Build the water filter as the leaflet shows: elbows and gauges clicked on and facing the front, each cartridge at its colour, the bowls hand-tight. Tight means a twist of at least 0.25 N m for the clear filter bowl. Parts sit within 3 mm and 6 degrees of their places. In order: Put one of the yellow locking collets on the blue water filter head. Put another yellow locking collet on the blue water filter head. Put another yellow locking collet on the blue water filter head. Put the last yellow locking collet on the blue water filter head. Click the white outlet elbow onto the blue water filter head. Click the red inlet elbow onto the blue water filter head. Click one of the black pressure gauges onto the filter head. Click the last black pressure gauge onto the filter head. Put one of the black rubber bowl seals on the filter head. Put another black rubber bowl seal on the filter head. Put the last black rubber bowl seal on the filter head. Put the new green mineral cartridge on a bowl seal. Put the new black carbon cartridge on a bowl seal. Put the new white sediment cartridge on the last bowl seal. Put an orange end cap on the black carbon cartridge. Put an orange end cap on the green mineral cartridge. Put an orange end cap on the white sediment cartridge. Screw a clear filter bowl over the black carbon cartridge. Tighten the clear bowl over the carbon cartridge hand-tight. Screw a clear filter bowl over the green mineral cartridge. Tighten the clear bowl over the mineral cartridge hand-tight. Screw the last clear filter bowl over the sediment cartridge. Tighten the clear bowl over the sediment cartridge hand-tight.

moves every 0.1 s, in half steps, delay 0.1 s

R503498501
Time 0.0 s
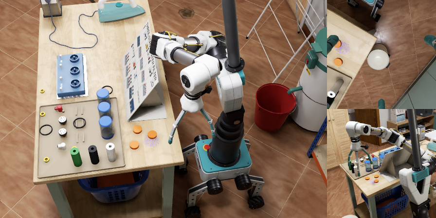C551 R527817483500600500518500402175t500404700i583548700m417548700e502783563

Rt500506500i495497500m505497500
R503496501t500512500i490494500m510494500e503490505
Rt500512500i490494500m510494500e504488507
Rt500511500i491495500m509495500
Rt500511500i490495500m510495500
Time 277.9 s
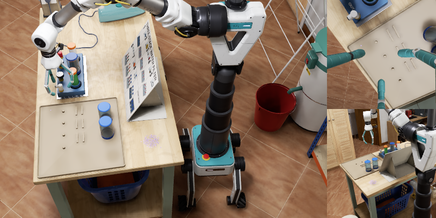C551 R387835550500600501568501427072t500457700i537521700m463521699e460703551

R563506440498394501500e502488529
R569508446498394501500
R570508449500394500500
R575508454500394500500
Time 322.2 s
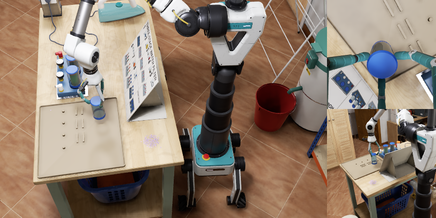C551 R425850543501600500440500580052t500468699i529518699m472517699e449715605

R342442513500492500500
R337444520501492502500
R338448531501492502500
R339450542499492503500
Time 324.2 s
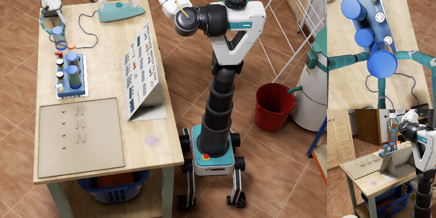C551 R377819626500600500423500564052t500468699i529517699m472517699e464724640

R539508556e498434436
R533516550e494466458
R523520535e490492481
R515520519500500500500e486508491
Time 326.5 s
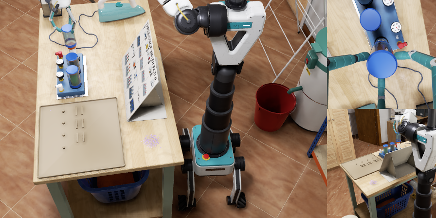C551 R384826637500600500422500563052t500468699i529517699m472516699e467711631

R504564498
R503580496
R504588498e461554503
R503580496
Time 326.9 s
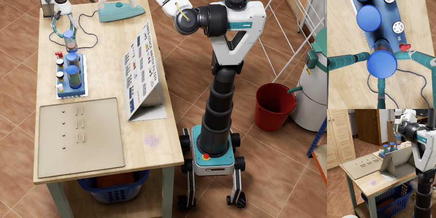C551 R384837637500600499422501563052t500468699i529517699m472516699e464715633

R504566498i479485493
R503546496
R504530498501508502500
R504516498501548502500
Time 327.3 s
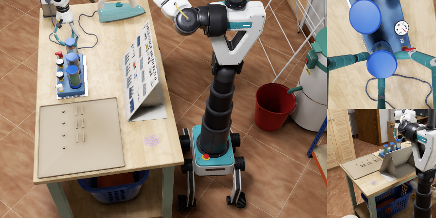C551 R384848636500600499422501563052t500468699i529517699m472516699e460721634

R503508496501596502500
R503500496500634500500
R500500496500650500500e463490434
R501500497500656500500
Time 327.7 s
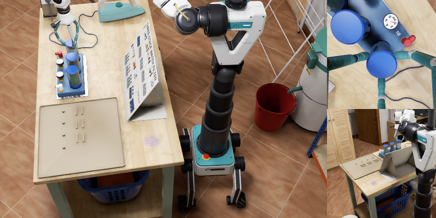C551 R385850636500600500463500593052t500468699i529516699m472516699e458720630

R499498498500658500500
R499498498500660500500
R499500498500660500500
R499498498501660502500
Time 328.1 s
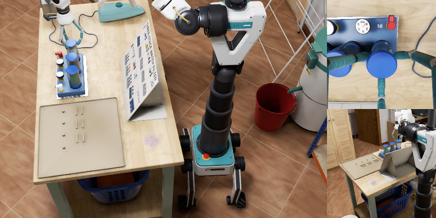C551 R384850636500600499547500588052t500468699i529517699m472516699e453717619

R500498500503658501500e460510419
R500498500503658501500
R500498500500658500500
R501498502500660500500
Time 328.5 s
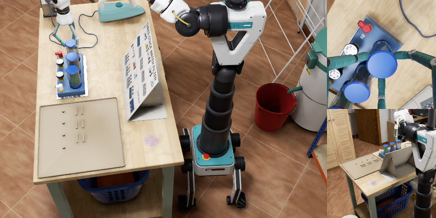C551 R384850636500600500598500520052t500468699i529517699m472517699e449717608

R501500502500660500500
R501498502501660502500
R503498501503658501500
R503498501500658500500
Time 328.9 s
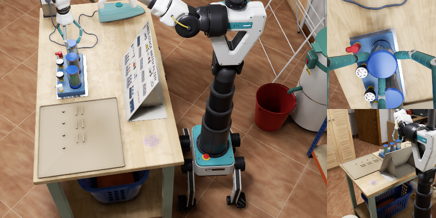C551 R384850636500600500578500437052t500468699i530517699m473517699e445719596

R504500503500660500500t501515497i478487494m519486494
R503498501500660500500
R504498500500660500500
R504500500500658500500
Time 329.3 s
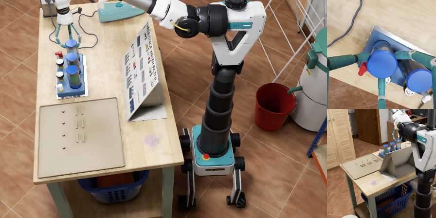C551 R384850637500600500501500400052t500468699i530517699m473517699e441723586

R504498500500658500500
R504498500500658500500
R504498498500660500500
R504498498500660500500
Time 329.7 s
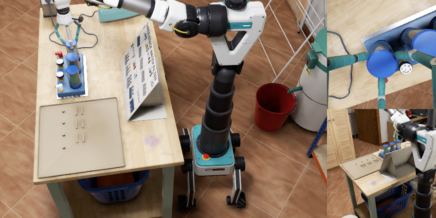C551 R384850637500600500424500435052t500468699i529517699m472516699e439728578

R504498498500660500500
R504500498498660501500
R504498498499660503500
R503500496501658502500
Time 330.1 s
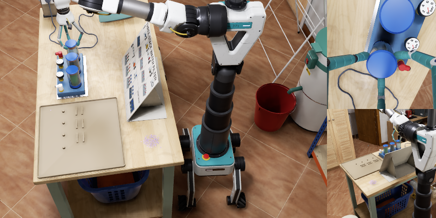C551 R384850637500600500402500518052t500467699i529516699m472516699e437733573

R503498496500650500500
R503498496500610500500
R501498497500564500500
hold
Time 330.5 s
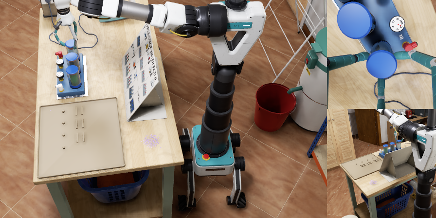C551 R385850636500600500440500580052t500467699i529517699m472516699e436736570

hold
hold
hold
hold
R502500499t500508498i489493497m510494497
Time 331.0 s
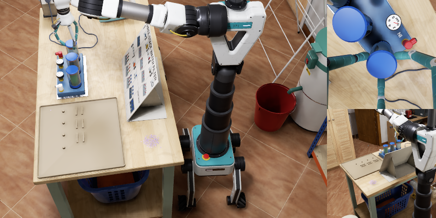C551 R385850636500600500446500584052t500468699i529517699m472515699e436736570

Rt500499500i500500501m500500501e494520501
Ri501500500m499500500
R504498498500492500500t500499500i502501500m499501500e493524495
R502498499500454500500t500498500m499501500
R503498501500410500500t500497500i502501500m499501500
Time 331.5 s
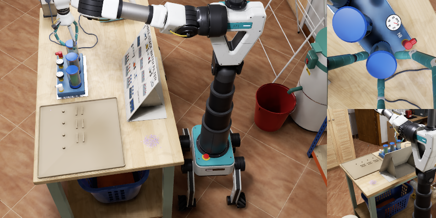C551 R384850636500600500445500584057t500466699i530518699m469517699e436737569

R501498502500376500500t500496500i503502500m498502500
R503496501500360500500t500498500i502501500
R503496501500356500500t500499500m498501500
R504496498500354500500t500499500i501500500m499501500
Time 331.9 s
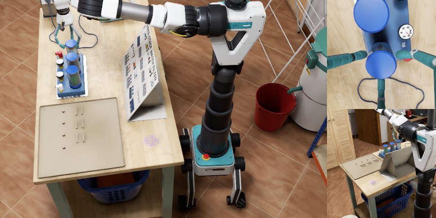C551 R384851637500600500409500541063t500462699i533519699m467518699e436737570

R504498498500352500500
R503496501501352502500
R503496501500352500500
R504496500500352500500
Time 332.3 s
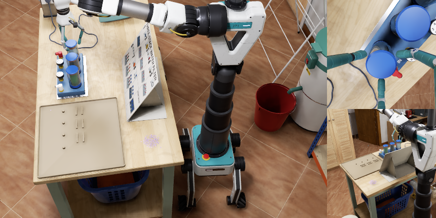C551 R384851636500600500407500462064t500461699i533519699m466519699e437734572

R502496499500352500500
R504498498500352500500
R502498499501352502500
R504498498501352502500
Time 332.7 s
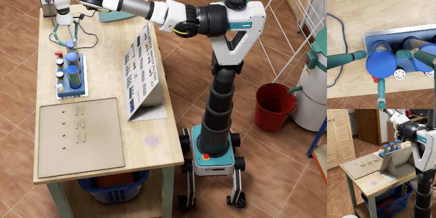C551 R384850637500600500464500407065t500461699i534519699m466519699e438730576

R502496499500352500500
R504496500500352500500
R503496501500354500500
R502496499500354500500
